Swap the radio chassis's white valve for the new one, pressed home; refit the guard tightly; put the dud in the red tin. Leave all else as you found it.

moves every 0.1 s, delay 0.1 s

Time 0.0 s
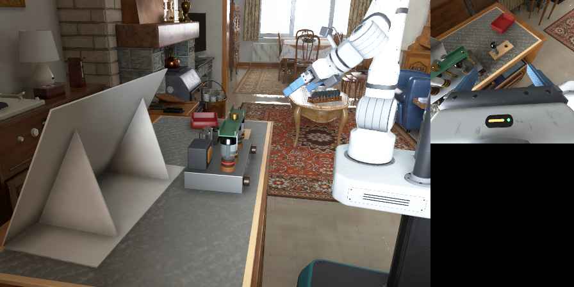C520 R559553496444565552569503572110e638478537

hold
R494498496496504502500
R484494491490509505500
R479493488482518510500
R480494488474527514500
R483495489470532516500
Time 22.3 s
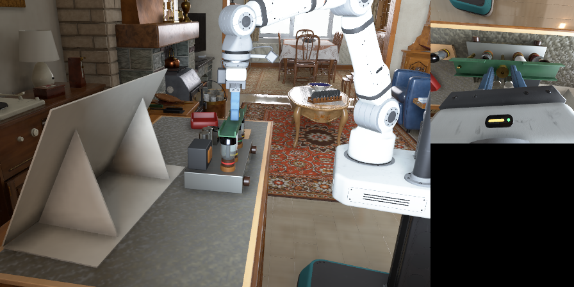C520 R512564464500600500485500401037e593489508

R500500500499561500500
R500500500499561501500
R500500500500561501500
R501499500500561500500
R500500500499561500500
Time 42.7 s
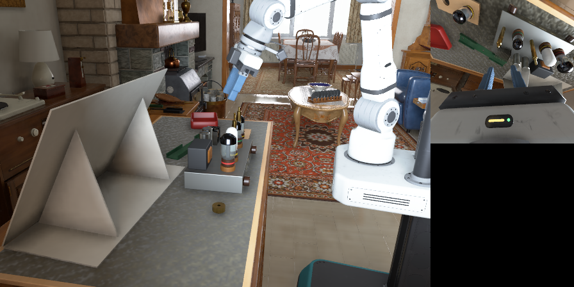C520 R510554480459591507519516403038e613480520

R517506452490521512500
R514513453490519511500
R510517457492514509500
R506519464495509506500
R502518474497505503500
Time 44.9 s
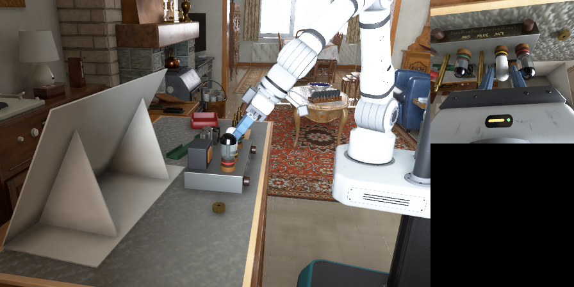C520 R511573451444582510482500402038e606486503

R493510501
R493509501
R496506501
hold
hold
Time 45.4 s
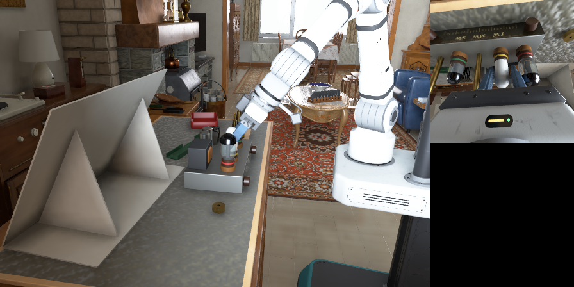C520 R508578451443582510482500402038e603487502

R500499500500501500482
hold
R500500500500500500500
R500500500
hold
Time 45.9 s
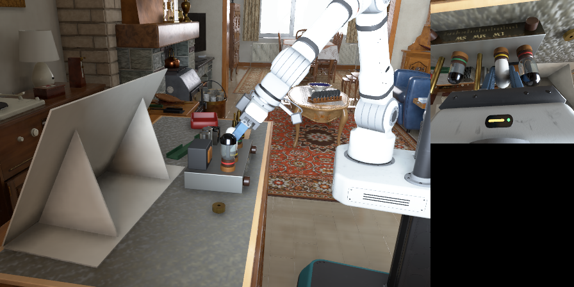C520 R508577451443582511481500402029e603487501

hold
R500499500
R500496500
R500491500
R500484500
R500479500
R500481500
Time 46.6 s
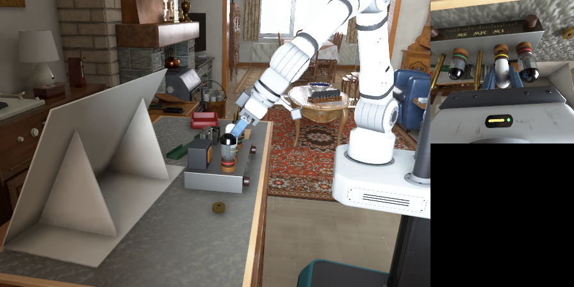C520 R508573451444582511481500402029e603487502

R500488500
R500493500
R501497500
hold
R500500500
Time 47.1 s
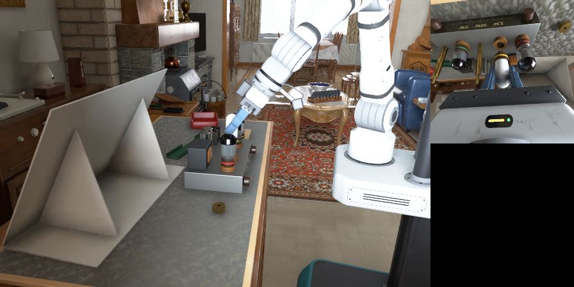C520 R508569451443582511482500402029e605486504

R502499501
R512496504
R525493509
R534491522500501500500
R536490535
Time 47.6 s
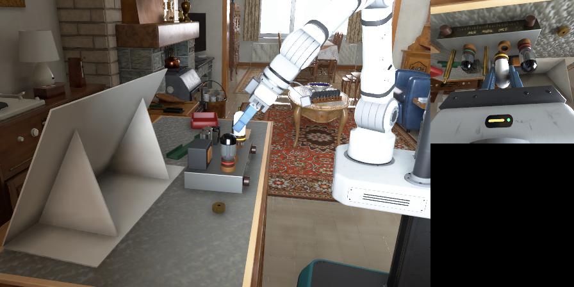C520 R515567454443582511481500402029e609484506

R532491545500502499500
R527492551500503499500
R521495554500503499500
R516496556500503500500
R512497558501503500500
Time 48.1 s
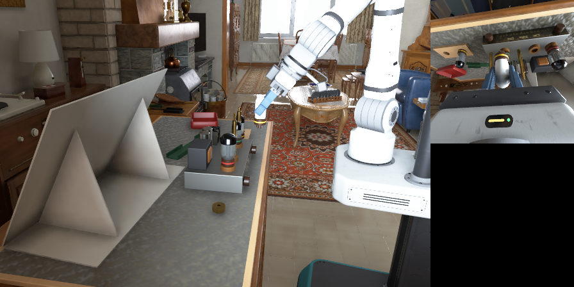C520 R530563478444582512478499402029e627478524

R508499559501503500500
R502501559501503500500
R498503558500503500500
R493506557500503500500
R489510556501503500500
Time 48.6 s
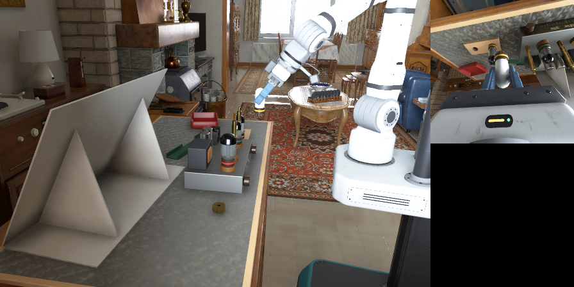C520 R532564509444582514473499404029e641478534

R484517553501503500500
R482522549501503500500
R483528538
R486529526
R491525514500501500500
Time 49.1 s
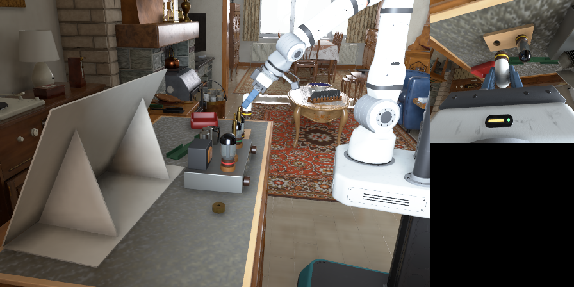C520 R524575533445582517469499405029e636477531

R495519506
R498511502
R499505500
R500502500
hold
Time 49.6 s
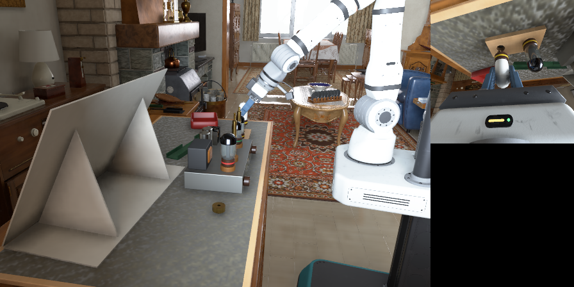C520 R522582535445582518469499405029e628478530

hold
hold
R500499500
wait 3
R498506501
R496512501
R497514501
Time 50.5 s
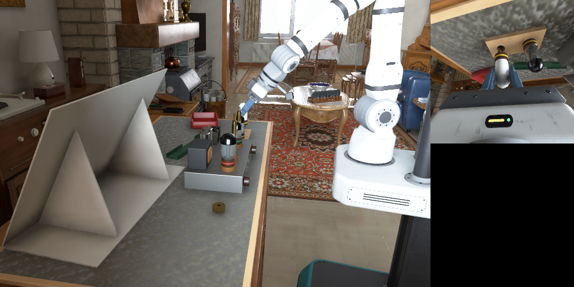C520 R522583535445582517469499405029e627478530

R499511500
R501508500
R499509500
hold
hold
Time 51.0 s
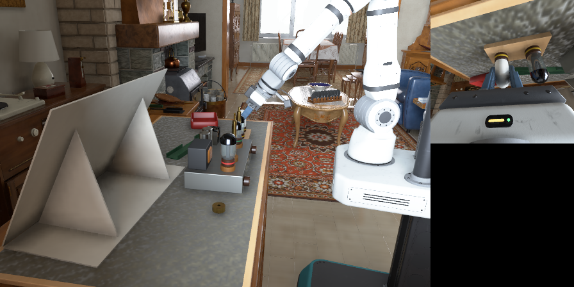C520 R521588536445582518469499405029e623478530

hold
R500503500500500500514
hold
hold
hold
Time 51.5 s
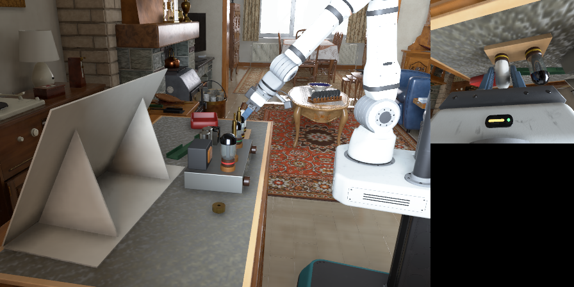C520 R521589536445582518469499405036e622478530

R503494499
R509485497
R515477495500500500505
R518473493
R515474485
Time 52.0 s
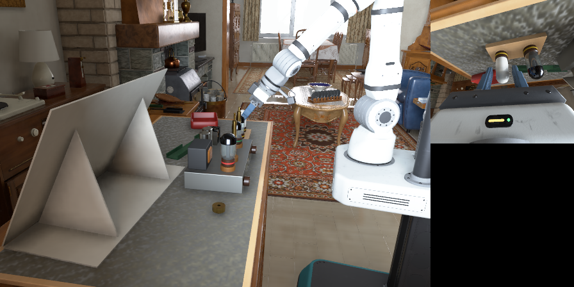C520 R524584534445582518469499405043e629478530

R509478472
R503484464
R498492464
R496498472
R496502482
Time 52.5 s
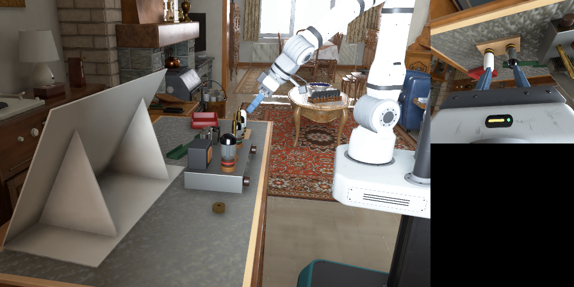C520 R528574521445582518469500405048e637477532

R498504490
R499503495
hold
hold
hold
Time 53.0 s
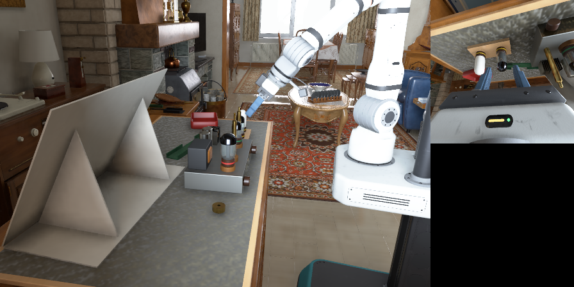C520 R527575515445582518469500405048e634477531

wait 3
R495508502
R490515504
R488517504
R491514504
R493511503
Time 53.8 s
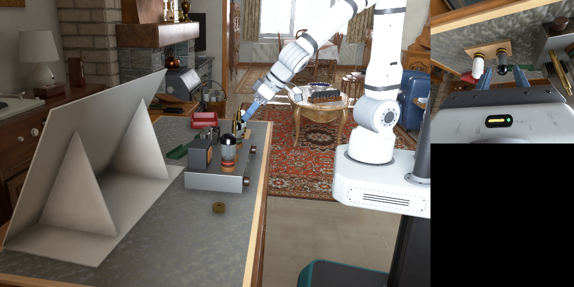C520 R524580516446582518469500405048e629478529

R493511502
R492511502
R493511503
R493510502
R494509502
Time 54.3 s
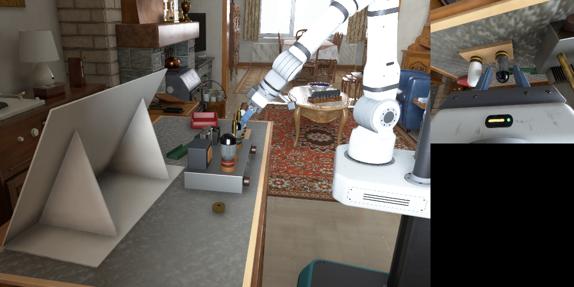C520 R520586518445582518469500405048e621478527

R496506501
hold
hold
R500499500500500500472
hold
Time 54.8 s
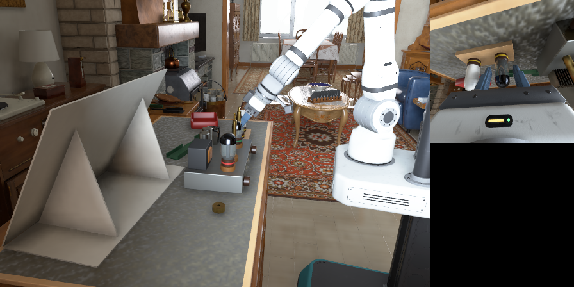C520 R518588518445582518469500405048e618479526

hold
hold
hold
hold
R500499500
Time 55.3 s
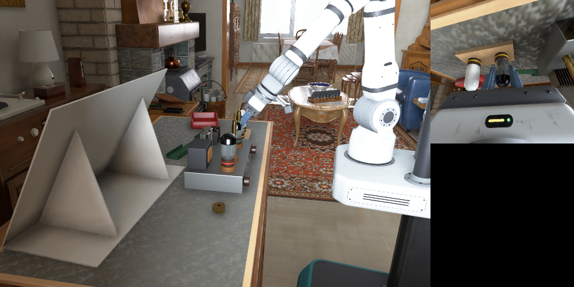C520 R518588518445582518469500405029e618479526

R500492500
R500485500
R501483500
R501485500
R500491500
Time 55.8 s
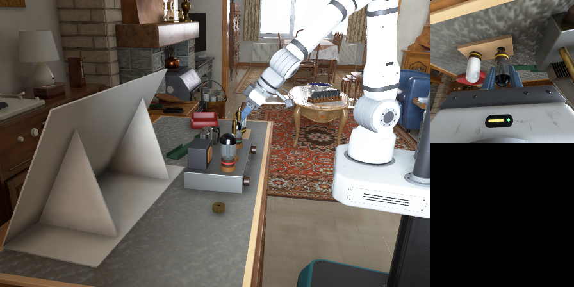C520 R519583518445582518469499405029e622478527

hold
hold
hold
R503493491
R507487481
R514483469500499500500
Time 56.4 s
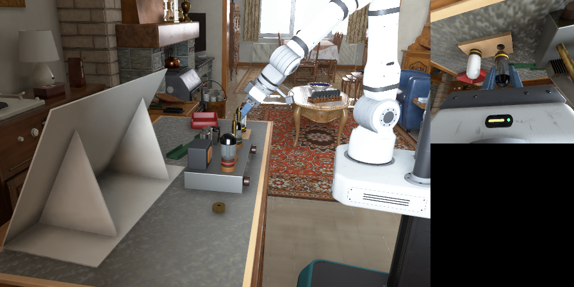C520 R519580517445582518469500405029e624478528

R519484461500498500500
R520486455500497500500
R518488452500497499500
R513490450499497499500
R508492449499497499500
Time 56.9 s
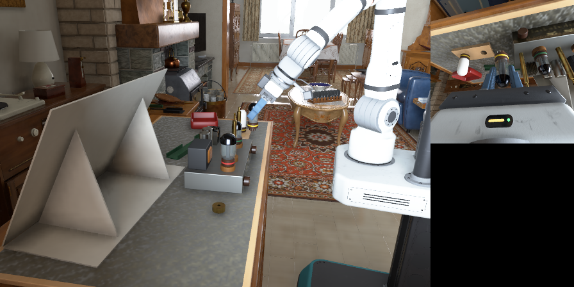C520 R527573497445582517472500404029e629478528

R501493448500496500500
R496495447500496500500
R489496448499497500500
R483498450499497500500
R475499455500497500500
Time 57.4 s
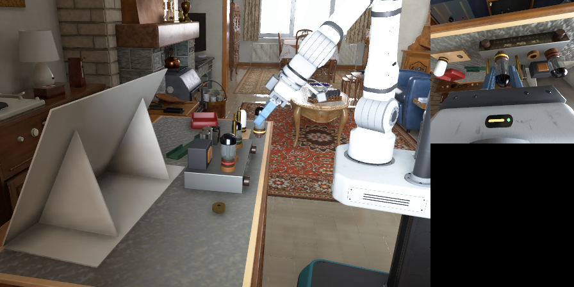C520 R528569470445582513477500403029e621479519

R471501460500497500500
R469502471
R471504481499498501500
R477503491
R484502497
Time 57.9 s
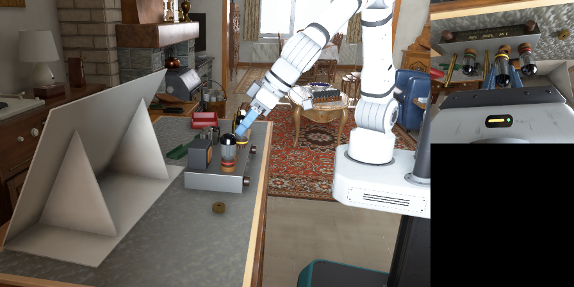C520 R515570453445582511480500402029e607485505

R491501500
R496501501
R499500500
hold
hold
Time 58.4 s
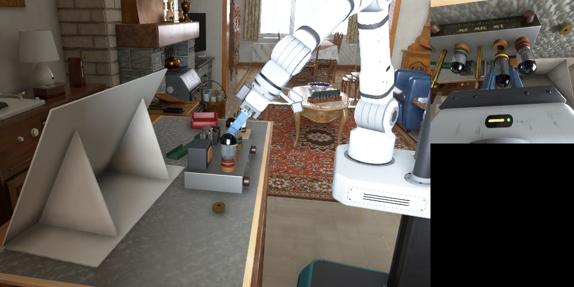C520 R508571451444582510481499402029e604486503

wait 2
R500505501
R500510501501500500500
R499511501
R500508500
R500506501
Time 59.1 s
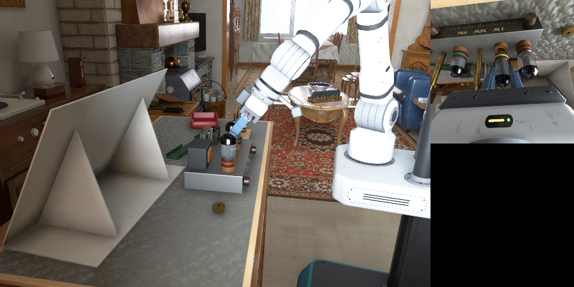C520 R508574451444582511482500402029e603487502

R501505500
R500504500
hold
R500502500500500499500
hold
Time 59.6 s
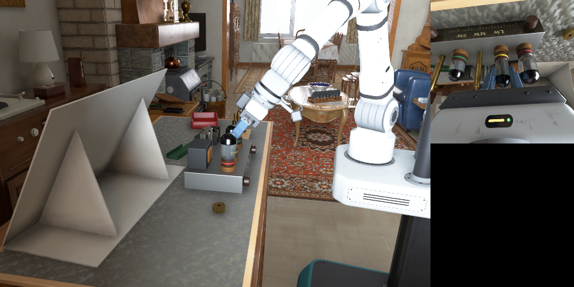C520 R508576451443582511481500402029e603487502

hold
R500505500
R500508500
R500510500
R500511500
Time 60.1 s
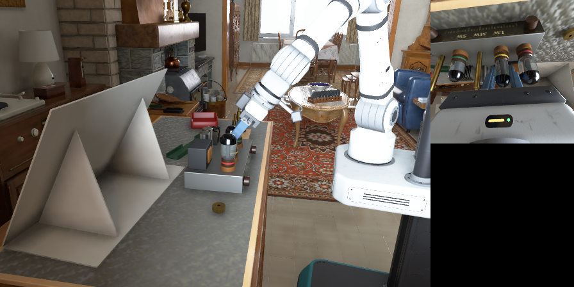C520 R508576451444582511481500402029e603487502

R499509500
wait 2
R499505500
R499502500
R499500500
R500498500
